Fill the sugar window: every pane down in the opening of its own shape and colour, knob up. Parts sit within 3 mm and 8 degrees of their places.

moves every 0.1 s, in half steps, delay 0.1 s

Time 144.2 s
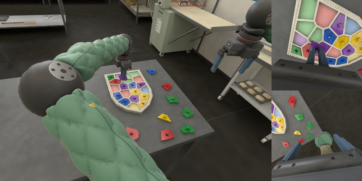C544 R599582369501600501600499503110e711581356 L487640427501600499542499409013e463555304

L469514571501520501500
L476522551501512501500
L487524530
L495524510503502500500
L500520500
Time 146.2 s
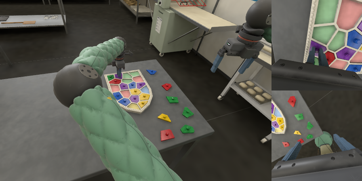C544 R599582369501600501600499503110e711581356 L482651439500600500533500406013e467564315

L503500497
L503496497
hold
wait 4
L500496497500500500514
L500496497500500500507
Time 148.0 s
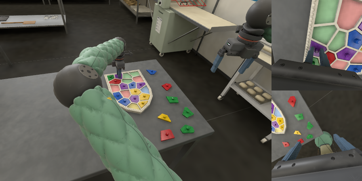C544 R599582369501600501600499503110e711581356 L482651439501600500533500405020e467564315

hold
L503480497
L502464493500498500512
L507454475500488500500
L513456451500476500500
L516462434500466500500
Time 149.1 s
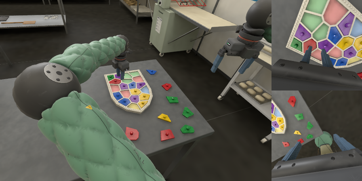C544 R599582369501600501600499503110e711581356 L486640418500600500567500425032e457553295

L517492426500462500500
L520492426500462500500
L520492426499462499500
L518494427499462499500
L519494429499464501500
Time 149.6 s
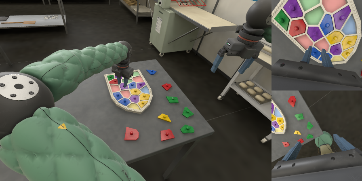C544 R599582369501600501600499503110e711581356 L490639399501600501588500452032e451549280

L520494426499462501500
L518496427500462500500
L515498427499462499500
L516500424499462499500
L518500422500462500500
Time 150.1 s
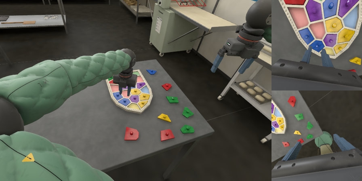C544 R599582369501600501600499503110e711581356 L494639380500600501599500485032e445547266

L520502423500464500500
L521502425497464500500
L520504426497462500500e493494468
L518504427499462501500
L518504427500462500500
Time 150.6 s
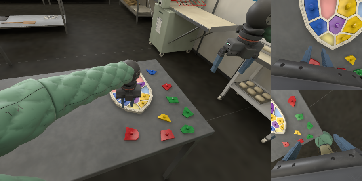C544 R599582369501600501600499503110e712581356 L499641361500600501598500519032e441547253

L518506427500462500500
L518508427500462500500
L519512429500462500500
L518516433499464499500
L515520436497468500500
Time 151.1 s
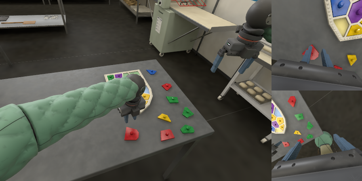C544 R599582369501600501600499503110e712581356 L503644343500600501586499551032e438548240

L511526450499476501500
L508532466500484500500
L505532485
L503524495
L500512497
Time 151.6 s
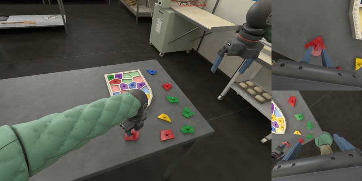C544 R599582369501600501600499503110e711581356 L505652334500600501577499564032e437550238

hold
L503496497
L503496497
hold
hold
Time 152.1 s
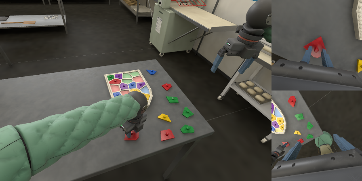C544 R599582369501600501600499503110e711581356 L505653334500600500577500564032e437550238

hold
L501498499
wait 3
L500496497500500500477
hold
hold
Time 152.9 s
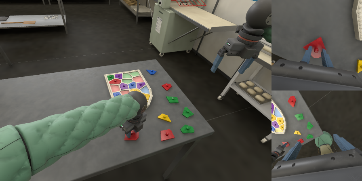C544 R599582369501600501600499503110e711581356 L505654334500600500577500564026e437551238

hold
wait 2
L501496499500500500495
L501496499500500500504
hold
hold
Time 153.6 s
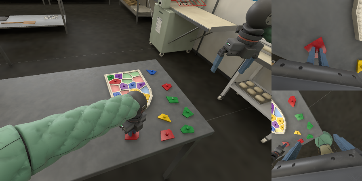C544 R599582369501600501600499503110e711581356 L505654334500600500577500564013e437551238

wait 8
L502496496
L503496495
hold
hold
L501496499
hold
L500492497
L500488497
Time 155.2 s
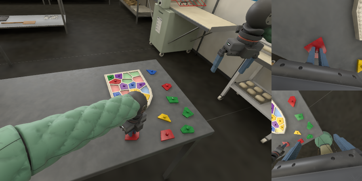C544 R599582369501600501600499503110e711581356 L505653334500600500577500564013e437551238

L500482497
L500476500501502501500
L501472507501514501500
L504472513499528501500
L503478519499534501500
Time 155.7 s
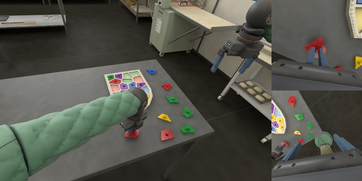C544 R599582369501600501600499503110e712581356 L505648335500600500583500556013e437550238

L503484521500536500500
L503486521501538499500
L505488520500538500500
L503486521500538500500
L504488523500538500500
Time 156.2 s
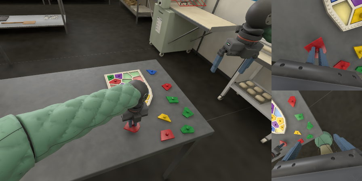C544 R599582369501600501600499503110e711581356 L505645342500600500597500525013e437551242

L504488523500538500500
L504488523500538500500
L504488523500538500500
L503490524503538500500
L503492524503540500500
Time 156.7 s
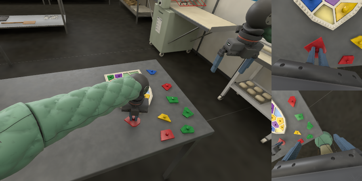C544 R599582369501600501600499503110e711581356 L506643349500600500600500491013e438551248

L503490524500540500500
L504490526500538500500
L506490527500538500500
L506492527500538500500
L504492529500538500500
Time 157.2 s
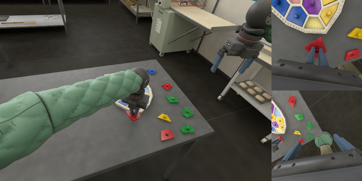C544 R599582369501600501600499503110e712581356 L507642356500600500590500457013e440551254

L504492529503538500500
L504492529501538501500
L504490529500538500500
L505490530500538500500
R503498497 L505492533500538500500
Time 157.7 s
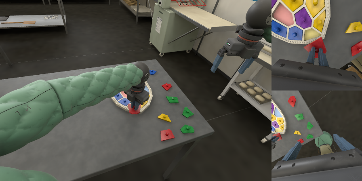C544 R599582369501600501600499503110e711581356 L507641364500600500570500429013e442550261

L507492534501538501500
L507494534503536500500
L507492534501538499500
L505492536500538500500
L505492539500538500500
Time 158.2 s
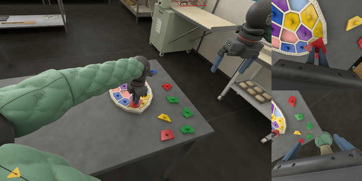C544 R599582369501600501600499503110e712581356 L509640374501600500542500409013e445549269

L505494541500538500500
L506494543500538500500
L506494546501538501500
L507492547503538500500
L506494548501538499500
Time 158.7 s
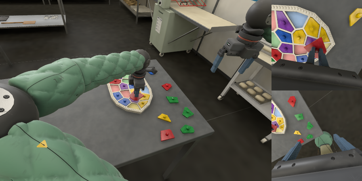C544 R599582369501600501600499503110e711581356 L510639386500600500509500400013e450549279

L507496556500538500500
L508498566501538501500
L510500574501538501500
L511498581501536499500
L512498588501534499500
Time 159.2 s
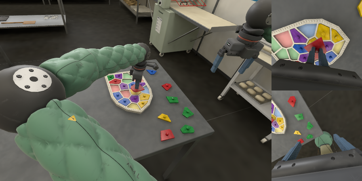C544 R599582369501600501600499503110e711581356 L511639404500600499474499403013e457550294

L510500598503528500500
L509504600501522501500
L512508594501516501500
L511512579503508500500
L510518556
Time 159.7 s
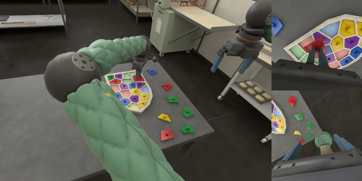C544 R599582369501600501600499503110e711581356 L514642429500600499457499410013e471555312

L505524533
L502524514501500501500
L500518503
L503510497
L502502496500500500500
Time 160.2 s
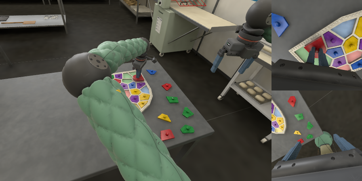C544 R599582369501600501600499503110e711580356 L514648434500600500457500410013e473558317

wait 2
L503496497
L503498497
L503500497
L501502499
L501502499
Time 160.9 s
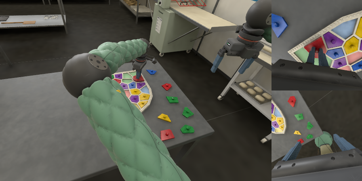C544 R599582369501600501600499503110e711580356 L514649434500600500457500410013e473558317

L501502499
L500502497
L500502497
L503500497
L503500497
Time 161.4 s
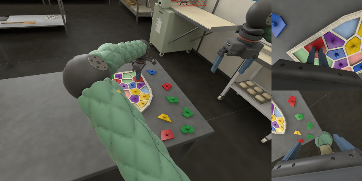C544 R599582369501600501600499503110e711580356 L514651434500600500457500410013e473559318

L503502497
L500502497
hold
L503496497
L503496497
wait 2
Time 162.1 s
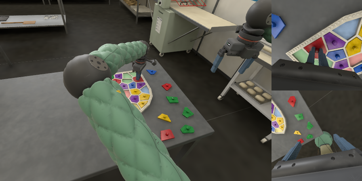C544 R599582369501600501600499503110e711580356 L514652434500600500457500410013e473559318

hold
hold
L501496499500500500515
L501496499500500500507
hold
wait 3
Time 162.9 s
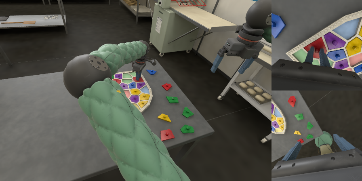C544 R599582369501600501600499503110e711580356 L514652434500600500457500410020e473559318

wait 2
L500480497
L502464493500500500512
L514452474500494500500
L526452448500488500500
L535456423500482500500
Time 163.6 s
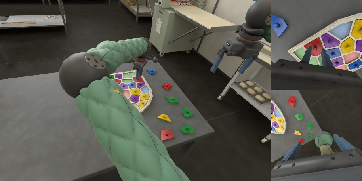C544 R599582369501600501600499503110e711580356 L517644429500600500460500408032e471555313

L540468410500480500500
L545480403500478500500
L545490403499476501500
L546494402497476500500
L545496403499476499500
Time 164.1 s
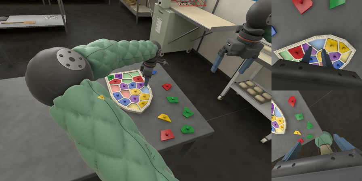C544 R599582369501600501600499503110e711581356 L527639405500600500479500402032e465546300

L544498402499476499500
L544500399500476500500
L545500401499478501500
L548504398497476500500
L546512402499476499500
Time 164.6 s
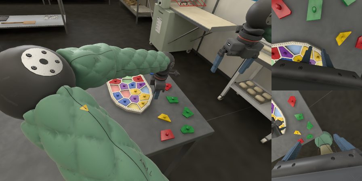C544 R599582369501600501600499503110e711581356 L539640380500600500501500400032e461540289

L542520406499478499500
L539524417500482500500
L536530430499484501500
L525532453497488500500
L514536474
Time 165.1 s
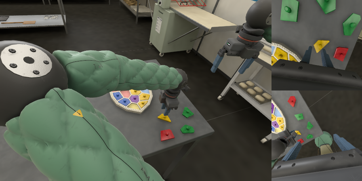C544 R599582369501600501600499503110e711581356 L548648361500600500517500401032e462537286

L506532489500498500500
L503524495
L503512497
L501502499
hold
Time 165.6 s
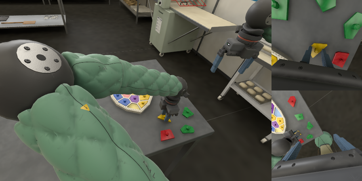C544 R599582369501600501600499503110e711581356 L548654359500600500518500402032e462538288

hold
L501498499500500500476
hold
hold
hold
hold
